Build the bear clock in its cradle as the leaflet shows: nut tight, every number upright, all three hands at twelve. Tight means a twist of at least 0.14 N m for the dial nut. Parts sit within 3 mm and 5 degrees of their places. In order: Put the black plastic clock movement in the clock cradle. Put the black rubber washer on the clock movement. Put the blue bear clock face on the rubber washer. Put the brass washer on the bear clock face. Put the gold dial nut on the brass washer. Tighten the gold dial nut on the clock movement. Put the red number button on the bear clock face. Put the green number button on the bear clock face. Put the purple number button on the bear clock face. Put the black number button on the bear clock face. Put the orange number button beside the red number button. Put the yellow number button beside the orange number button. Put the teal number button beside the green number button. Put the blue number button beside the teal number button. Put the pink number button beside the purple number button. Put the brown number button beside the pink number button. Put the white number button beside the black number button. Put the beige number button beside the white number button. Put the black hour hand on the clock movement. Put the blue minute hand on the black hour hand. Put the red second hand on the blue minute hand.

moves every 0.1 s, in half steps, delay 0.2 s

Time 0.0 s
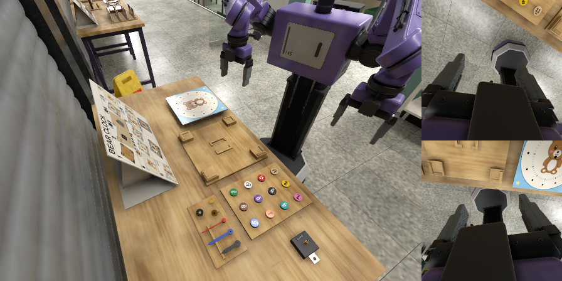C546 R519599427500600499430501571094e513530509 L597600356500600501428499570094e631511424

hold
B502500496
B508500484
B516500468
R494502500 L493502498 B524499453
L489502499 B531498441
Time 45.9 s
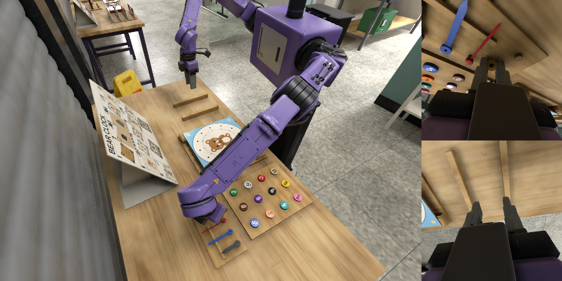C546 R473630467500600498454502589040e493540541 L499656323519594527418500557018e549573357

L503422543492476494500
L505440575481448484500
L510462603473422478500
L514480620466406474500e511394546
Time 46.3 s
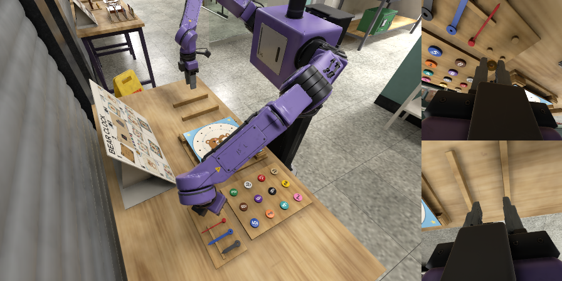C546 R473630467501600498454502589040e493540541 L498645325518595526415501553018e553563356

L518492627465398475500
L518498627462394477500
L518500627462394480500
L517500626460394482500
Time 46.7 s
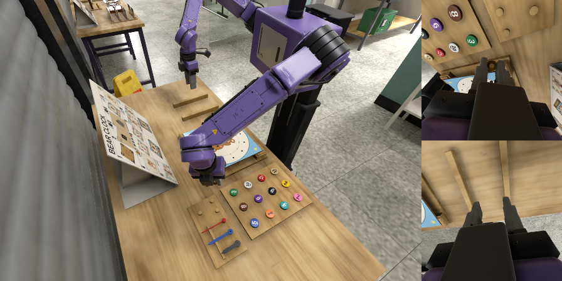C546 R473630467501600498454502589040e493540541 L500640344520596518402519504018e555545362

L515500624460396484500e460438625
L515502624460396487500e462450633
L517502626460396490500e467460642
L515504627459396493500e472472651
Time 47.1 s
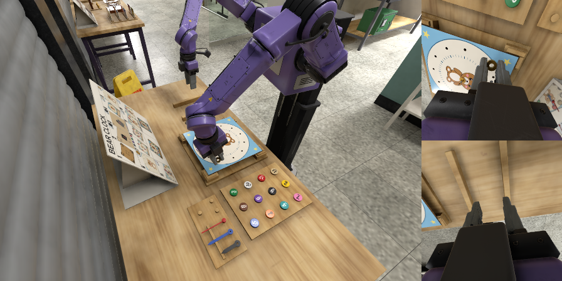C546 R473630467501600498454502589040e493540541 L502641365522597508422523442018e549531381

L514506617462408496500e482484640
L512512596472432498500e486498615
L508516564483458499500e488506584
L505512533e491508548
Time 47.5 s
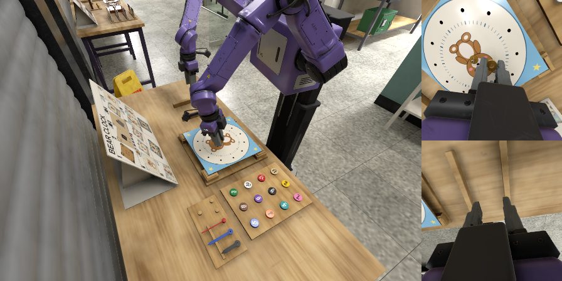C546 R473630467501600498454502589040e493540541 L504641386525597498471506405018e544526406

hold
hold
L500500500
hold
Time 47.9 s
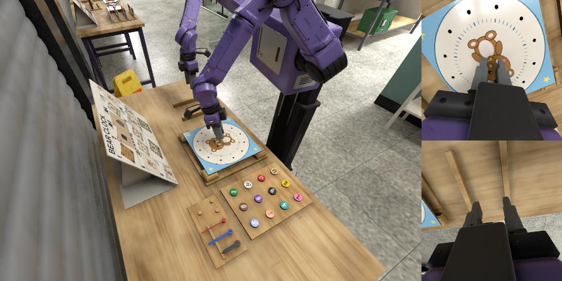C546 R473630467500600498454502589040e493540541 L506643394526597496489499401018e543526417

hold
hold
L502504499499500496500
L503510500499500493500e487516509
L503516500501500492500e481520509
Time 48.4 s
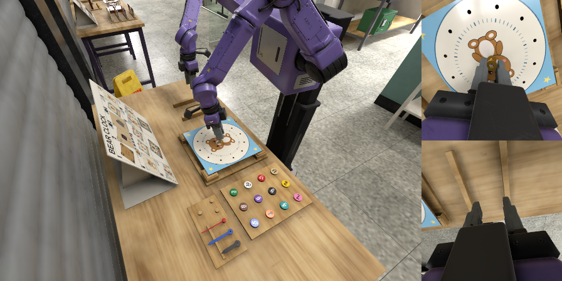C546 R473630467500600498454502589040e493540541 L506643395526597496488499401018e543526417

L502520499499500493500
L503524500
L503524500
L502520499
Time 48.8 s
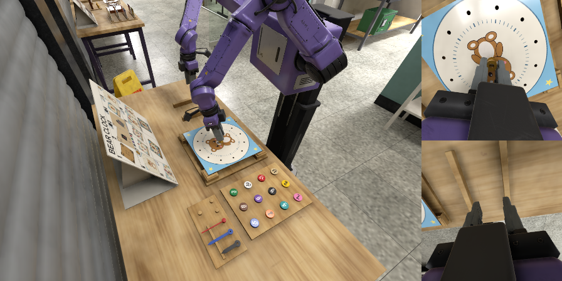C546 R473629467500600498454502589040e493540541 L506645394530595496489499401018e540529418

L502516499
L502512499
hold
hold
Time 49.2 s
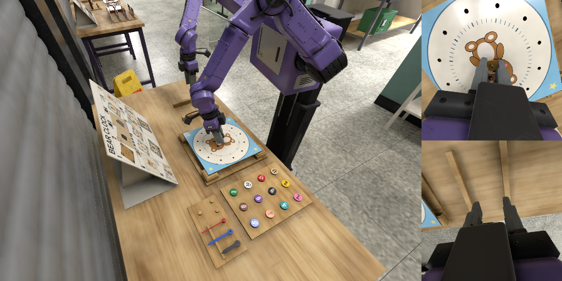C546 R473630467500600498454502589040e493540541 L506649394531595495488499401018e538532418

hold
L500498500
L500490500
hold
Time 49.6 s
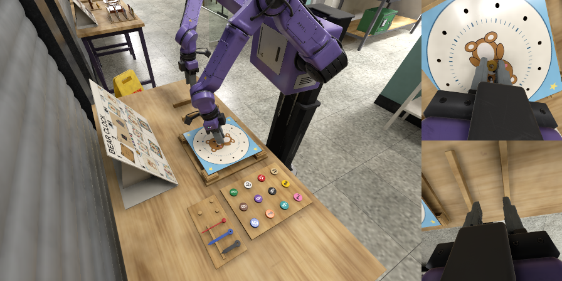C546 R473629467500600498454502589040e493540541 L506649394531595495489499401018e538532418

hold
hold
L500498500
hold
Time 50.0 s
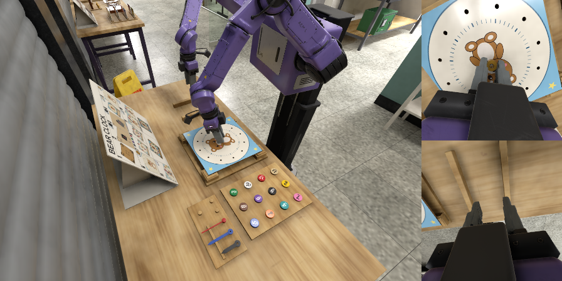C546 R473630467500600498454502589040e493540541 L506648394531595495489499401018e538531418

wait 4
L499500498500516497500e501498486
L497500497500532497500
L497500497500544497500
L499500498499548498500
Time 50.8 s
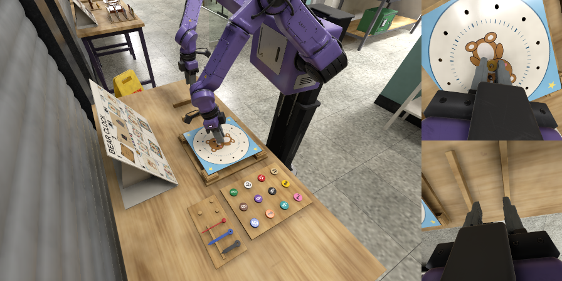C546 R473630467500600498454502589040e493540541 L506648394531595495487499401018e538531418

L502500499499548498500
L503500500499548498500e509490498
L503500500499548498500e511488485
L500500500500546500500
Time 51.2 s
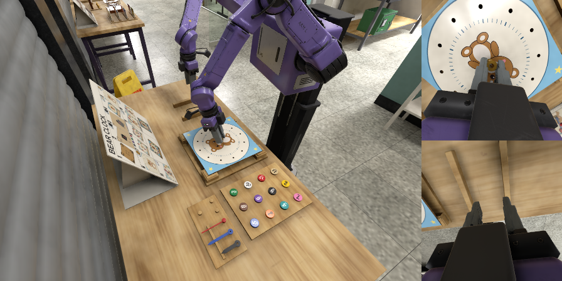C546 R473630467500600498454502589040e493540541 L506648394529595486461499408018e539530419

L499500498500532500500
L500498500
hold
L500498500500502500500
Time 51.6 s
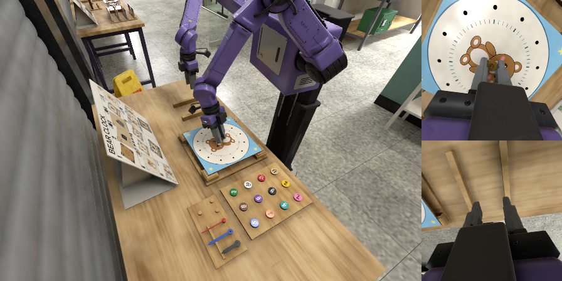C546 R473630467500600498454502589040e493540541 L506648394525594479438499422018e541529417

L500500500
hold
L501502502
L501506502500500497500
L501510502
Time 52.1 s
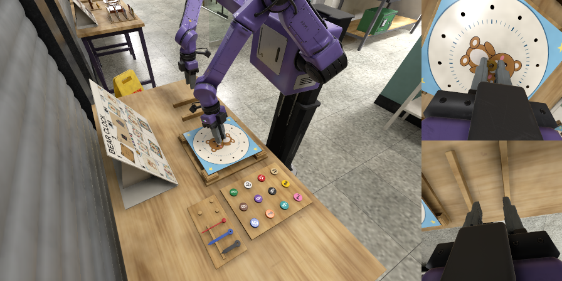C546 R473630467500600498454502589040e493540541 L506648394525594478436499423018e541528417

L501514502
L502512499
L502508499
hold
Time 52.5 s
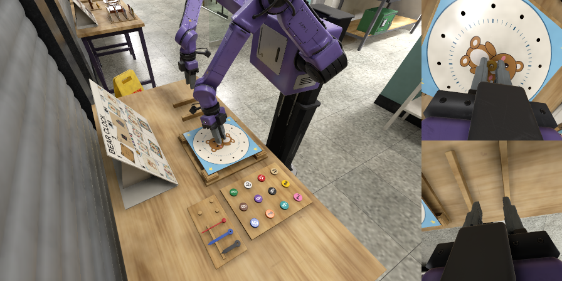C546 R473630467500600498454502589040e493540541 L506649394526594478436500423018e540529417

hold
hold
L503504500502500499515
L503504500502500499512
hold
